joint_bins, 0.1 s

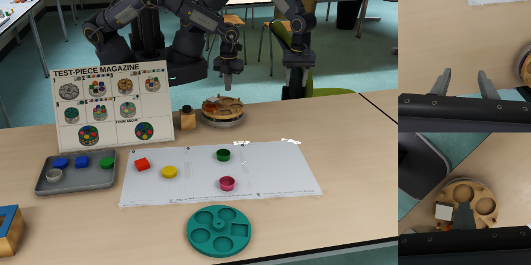R joints -49 76 20 71 -36 59 -56, 307 271 119, 0 0 -100, 66 75 0, 0. L joints 27 33 -9 83 -15 54 -47, 450 491 170, -1 0 -100, -35 -94 0, 49. Torso joints 529. Base. Camera 1547 -141 722, -83 19 -53, 24 97 -3

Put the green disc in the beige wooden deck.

134 127 127 123 129 132 122 32 128 128 128 128 128 128 128 115 128 128 128 128
